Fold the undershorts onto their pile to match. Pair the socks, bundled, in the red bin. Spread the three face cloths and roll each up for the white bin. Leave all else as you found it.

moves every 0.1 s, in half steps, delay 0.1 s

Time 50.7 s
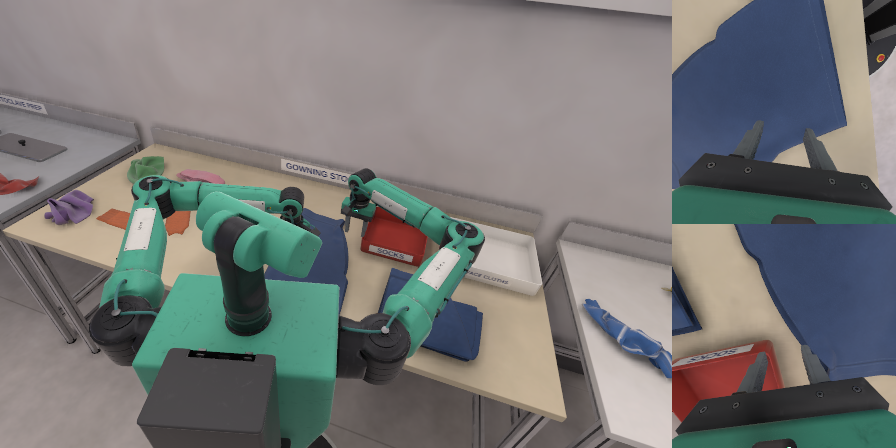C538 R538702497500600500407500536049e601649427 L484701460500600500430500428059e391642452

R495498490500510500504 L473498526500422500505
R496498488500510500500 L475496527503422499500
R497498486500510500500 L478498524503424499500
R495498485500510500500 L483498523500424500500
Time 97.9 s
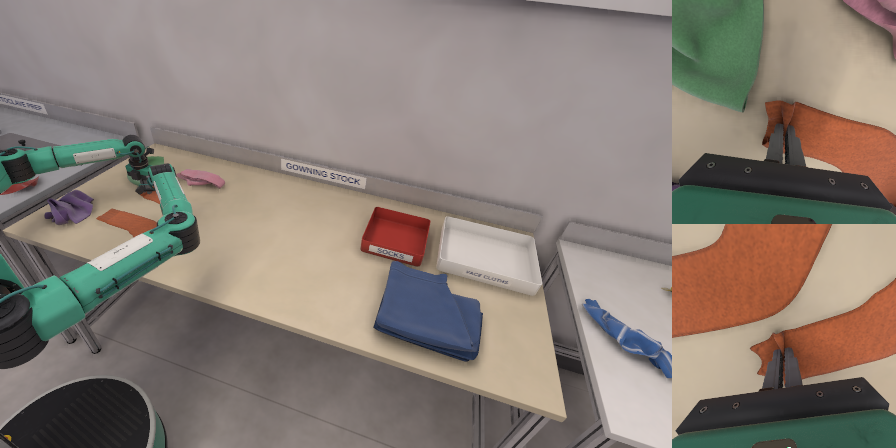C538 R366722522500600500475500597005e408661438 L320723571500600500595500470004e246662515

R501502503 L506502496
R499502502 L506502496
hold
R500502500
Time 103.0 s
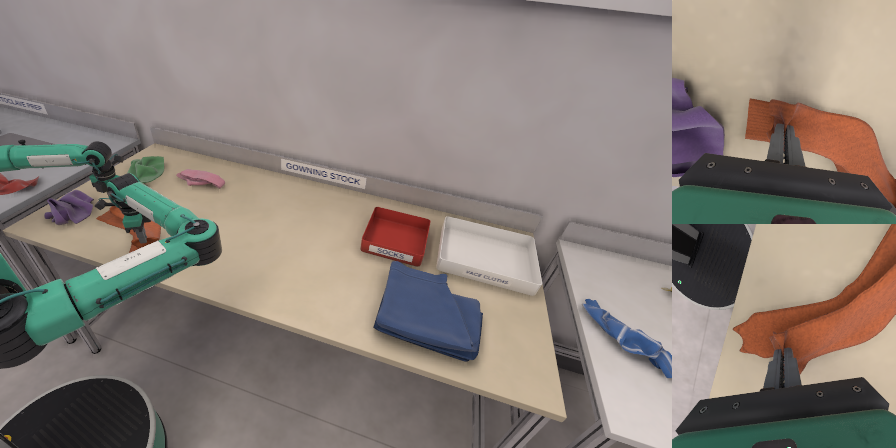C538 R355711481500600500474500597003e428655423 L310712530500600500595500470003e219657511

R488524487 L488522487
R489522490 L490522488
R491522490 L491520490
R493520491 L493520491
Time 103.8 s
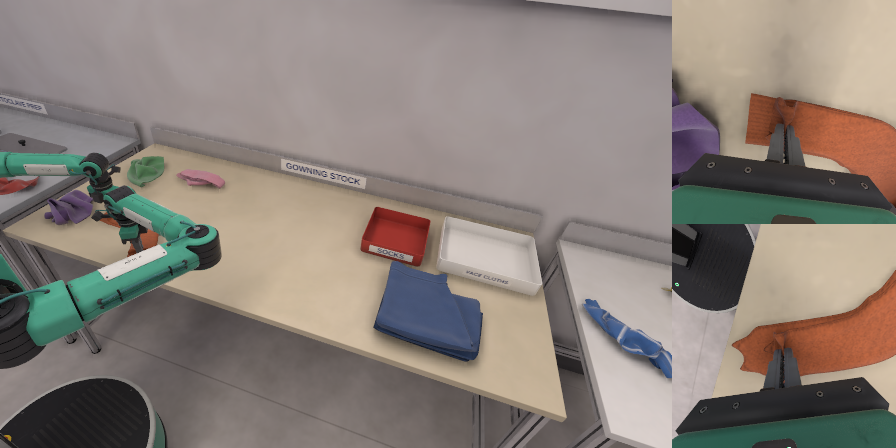C538 R351720478500600500474500597003e427660424 L307721526500600500595500470003e215661509

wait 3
R502500494500500500510 L498498499502500501510
R503500491500500500516 L494498500502500501516
R502500488 L492498499500500500500
R502500490500500500510 L492498499500500500509
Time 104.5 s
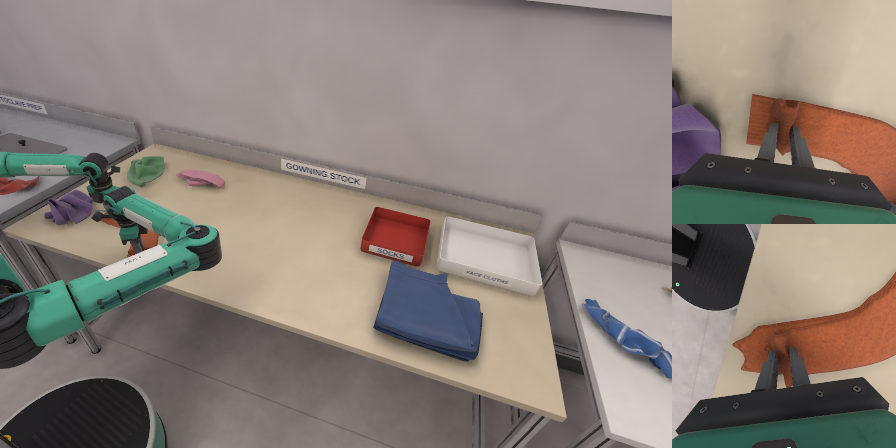C538 R352720478500600500474500597019e428660424 L306721527500600500595500470019e215661509

R502500490 L494500500
R502500490500500500509 L493500502500500500510
R502500488 L493500502
R504494489 L494494500
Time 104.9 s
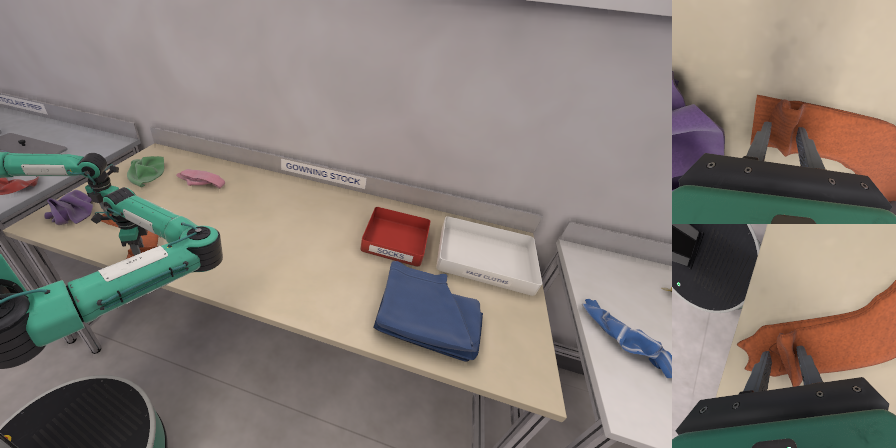C538 R352720476500600500474500597038e428660423 L304721527500600500595500470038e213661509

R507468492 L497468497
R511442493 L502440494
R513428494 L506426496e507468505
R511430493500500500503 L507430494500500500503
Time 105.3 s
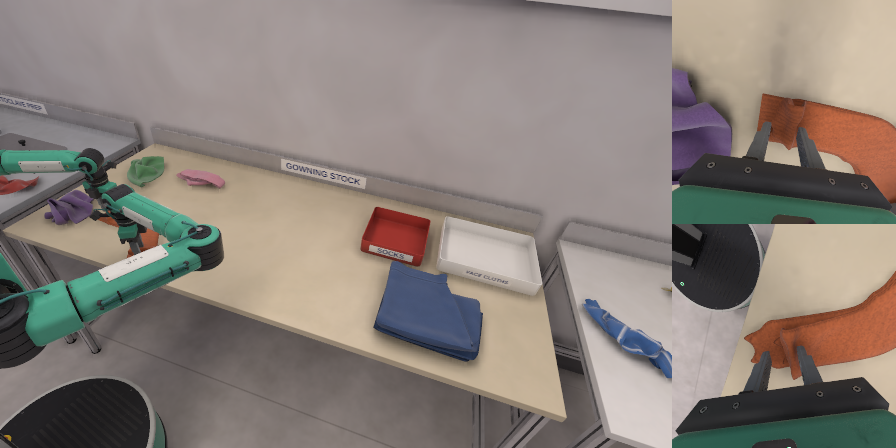C538 R353714475500600500474500597038e430657421 L304715527500600500595500470038e212659508

R508454496 L503454497
hold
L501498498
hold
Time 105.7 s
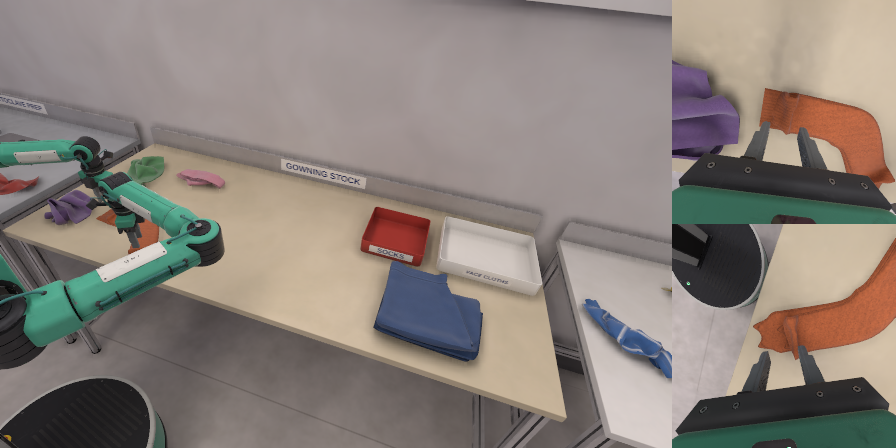C538 R355705474500600500474500597041e431652420 L304705527500600500595500470041e213655509

hold
hold
R530478481500498500500 L519488484500510500500
R559458467500496500504 L536480471500522500504
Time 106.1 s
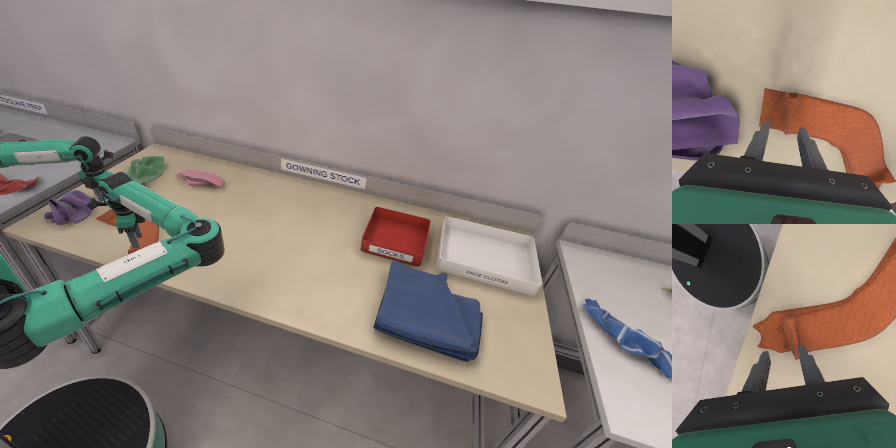C538 R355704474500600500474500597041e431652420 L305705527500600500595500470041e213655509

R575450458e550474435 L549478460502528501500
R571454458500496500500e545476436 L548482458502526501500
R568454461e541482436 L546488457500526500500
R563460462500496500505e536486437 L545492455500526500505
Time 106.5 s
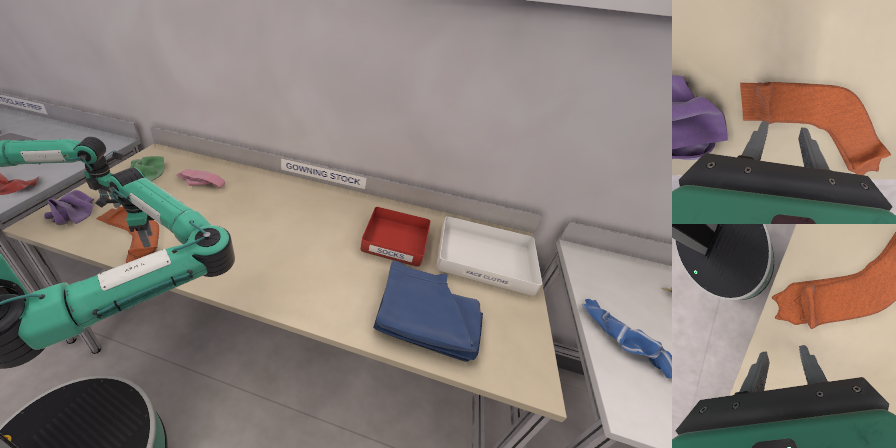C538 R370694466500600500471500596045e440647408 L315702519500600500588500452045e221653511

R561464461500496500500 L546494451500526500500
R560466460500496500500 L549494448500526500500
R560470458500496500500 L551500442500530500500
R560472458498496499504 L557506434502532501503
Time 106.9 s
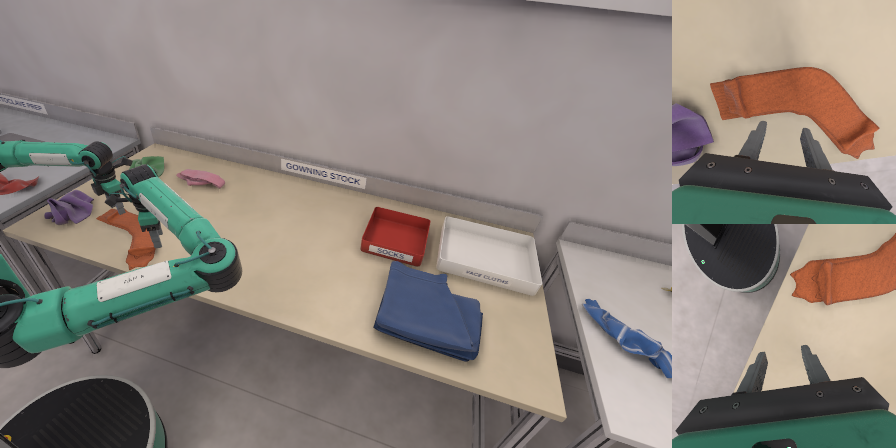C538 R384687458499600501468499595050e448645394 L325701509500600500576500435050e231653514

R559474456498494499500 L561512422501532503500
R560476454501494498500 L564516415501532503500
R560478454501496498500 L565520411502532501500
R555478454500496500504e514496433 L563522410504532501503e593504496
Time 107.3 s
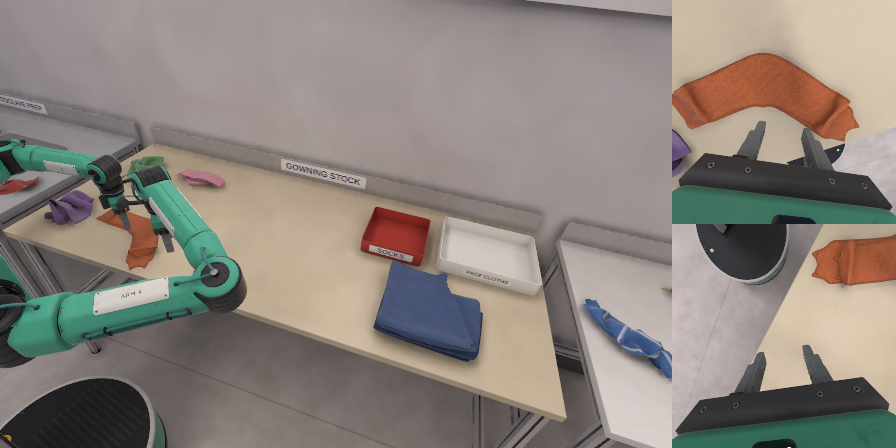C538 R397682449500600501465499594054e453645379 L338704492499600502558502419053e247654515

R548480458498494499500 L556524418502534501500
R541482464498494499500 L550524429502534501500
R531486473500494500500 L534524449502532501500
R525490479 L521522465502530501500
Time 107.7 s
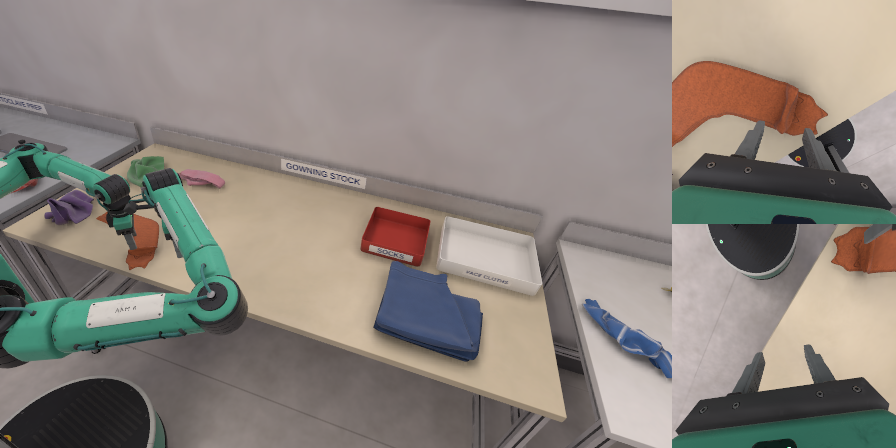C538 R407678440499600500461500592058e456644365 L350709476498600504537504407056e265655514

R514492486501498498500 L509520482501520498500
R505492491499498497503 L501518492501506498503
R502492494 L499518497
R504494495500500500500 L498518499500500500500
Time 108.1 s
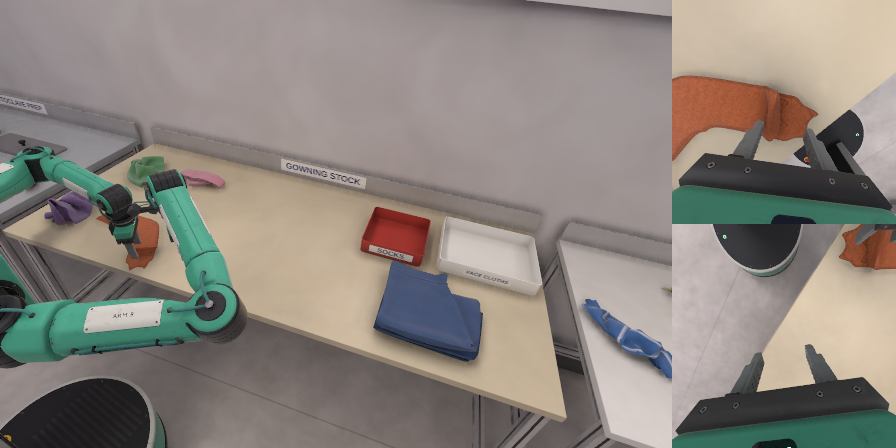C538 R410677438500600500459500591061e456645360 L352714472499600505526505404059e270658513

R505496493 L498516499
R502496494 L499514497
R500496496 L499516497
L498516499
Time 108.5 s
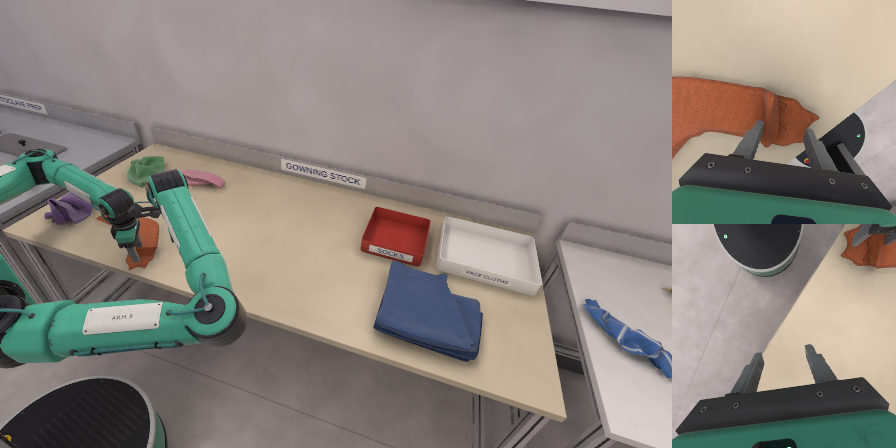C538 R412676437500600500459500591061e456645358 L352718472498600505526505403059e271660513

hold
hold
L496498499
hold
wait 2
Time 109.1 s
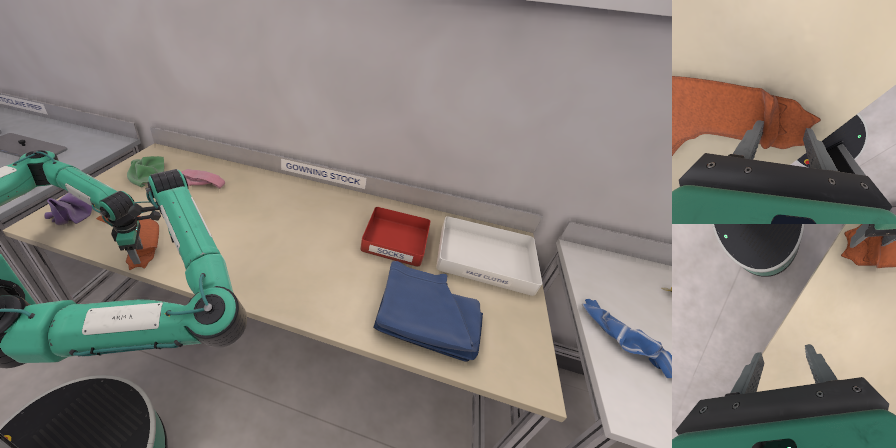C538 R412676437500600500459500591061e456645358 L352719472498600505526505404059e271661513

R496498500 L497500501
R494498500 L495500502
hold
R496498500
hold
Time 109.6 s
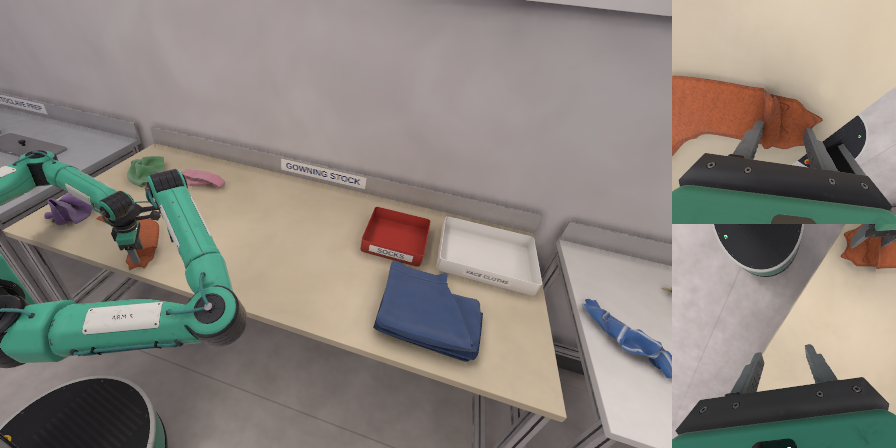C538 R411676437500600500459500591061e456645359 L352720472498600505526505404059e270661513

hold
L498502499
L498506499
L498508499
L498506499
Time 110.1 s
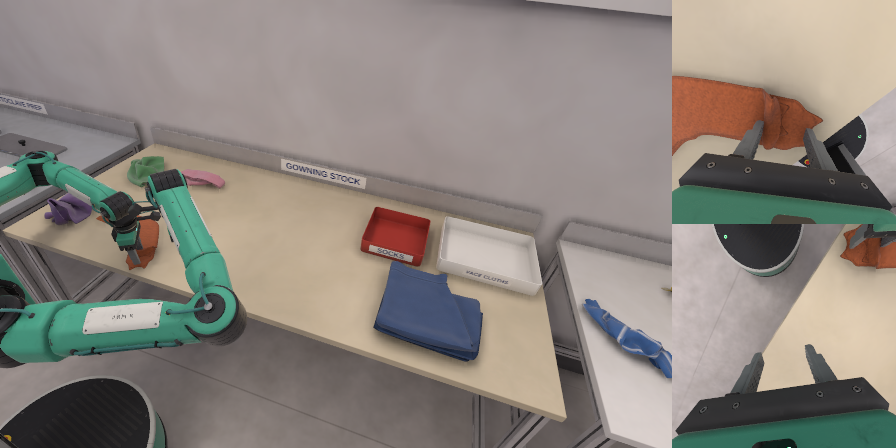C538 R411676437500600500459500591061e456645359 L352720472498600505526505404059e270662513

L498506499
L498506499
L498504499
hold
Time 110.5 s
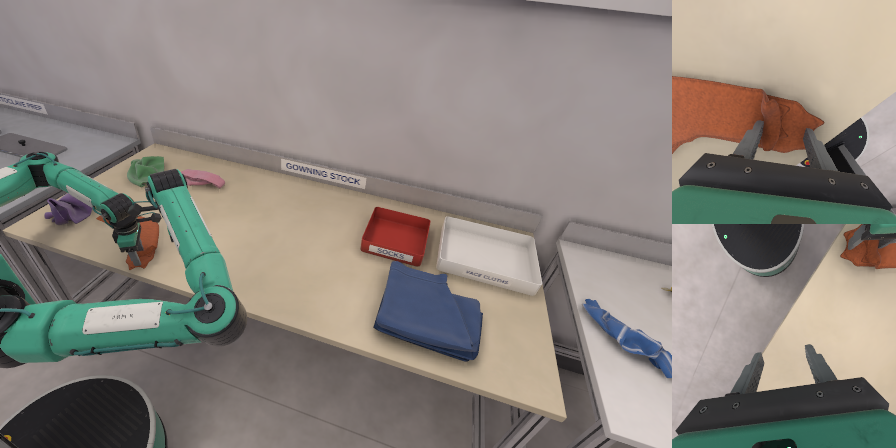C538 R411676437500600500459500591061e456645359 L352722472498600505526505404059e270663513

hold
L498504499
L498506499
hold
hold
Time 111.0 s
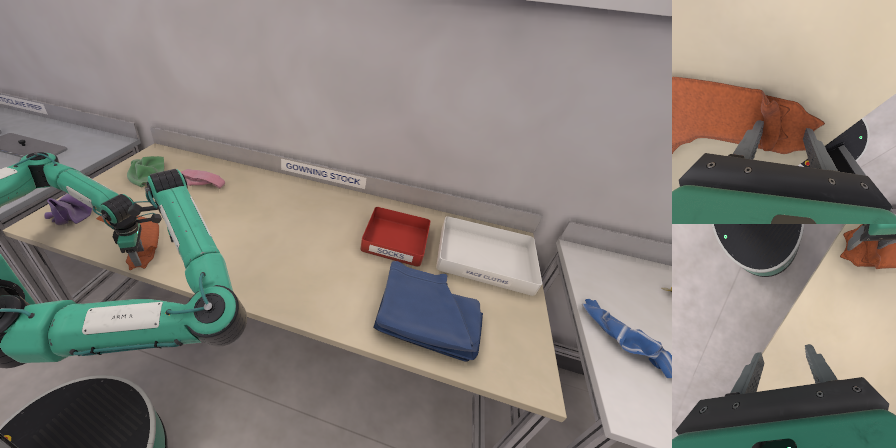C538 R411676437500600500459500591061e456645359 L352722472498600505526506404059e270663513

L497504501500500500493
R498498499 L496504505502500501487
L495504507
L495504509502500501481
L495504509
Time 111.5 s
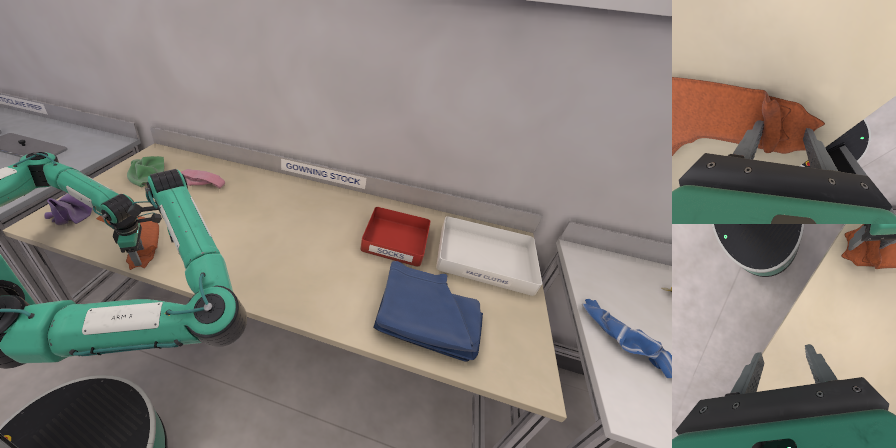C538 R411676437500600500459500591061e456645359 L352722473498600506526506404059e270663513

L495504509504500501475
L495502507
L495502507504500500494
L495502507504500500500
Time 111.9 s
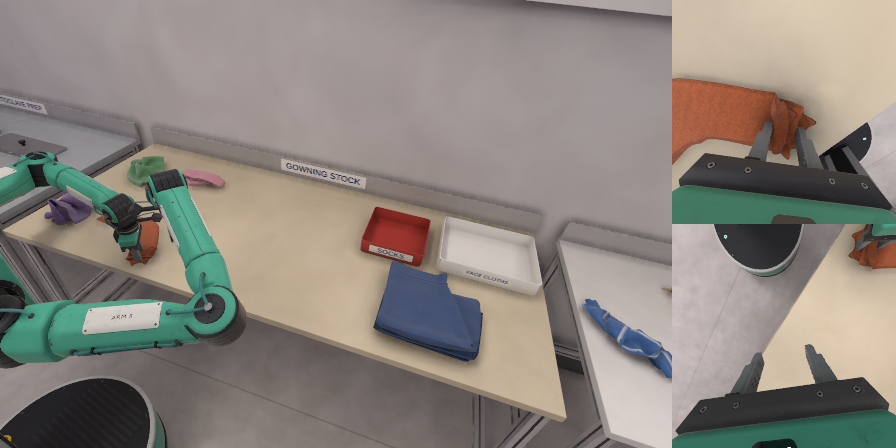C538 R411676437500600500459500591061e456645359 L352723475498600507526508404028e270662513

L493502506504500501494
L495502507504500501500
L496502505504500501495
L496502505
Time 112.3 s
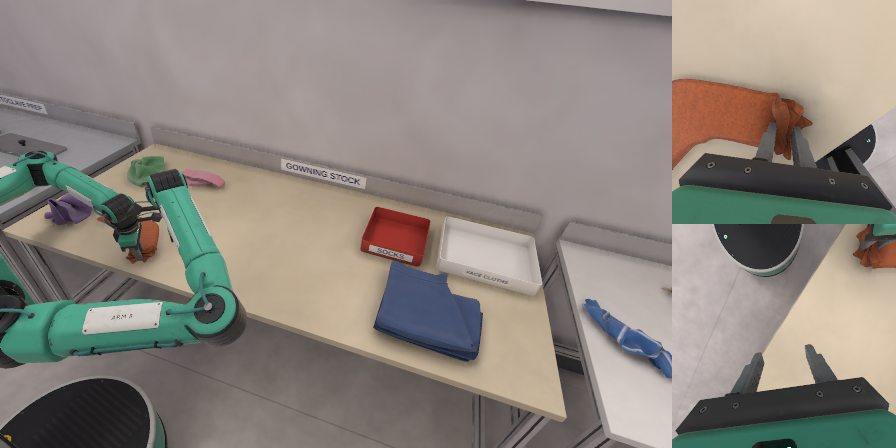C538 R411676437500600500459500591061e456645359 L351723476497599510525510404018e270662513

L495502507504500501493
hold
L496502505504500501496
L495502507
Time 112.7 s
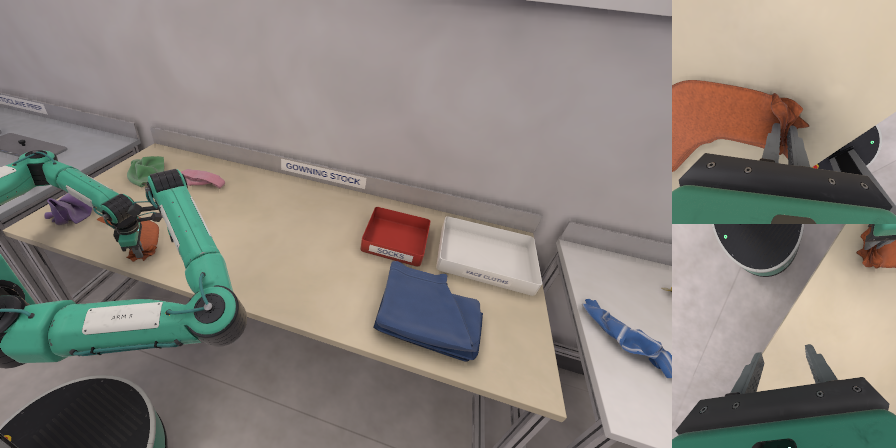C538 R411676437500600500459500591061e456645359 L351723477497599512525512404008e270661513

hold
L496504505502498501500
L496504505504500500500
hold
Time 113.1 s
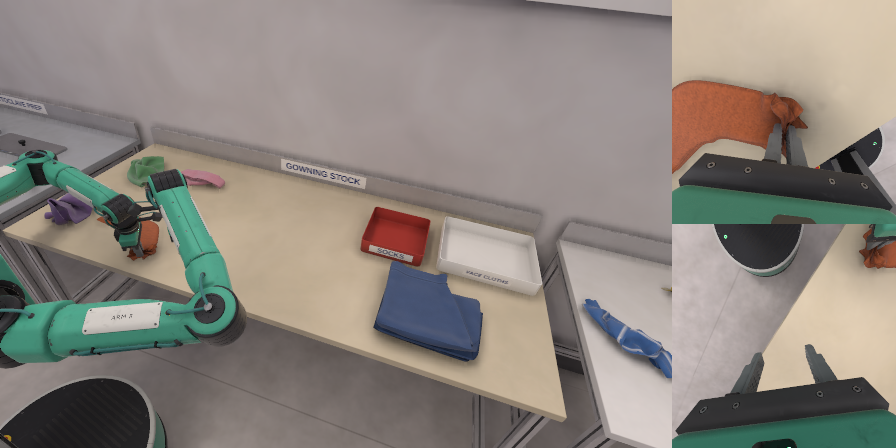C538 R411676437500600500459500591061e456645359 L351723478496599513526514404008e270661513

L495504502
hold
hold
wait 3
L497494503492498499500
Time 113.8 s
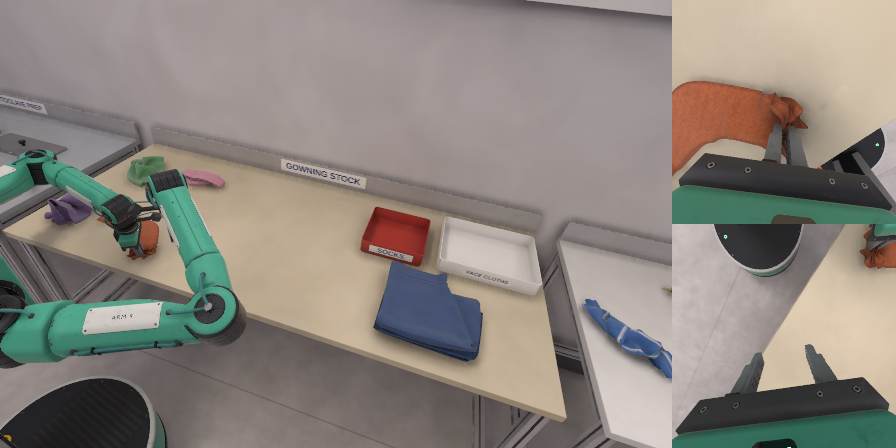C538 R411676437500600500459500591061e456645359 L351723478497599514525515404008e270661513

L497486503482500496500
L494482504479500494500
L494480504479500494500
L496482505479500494500
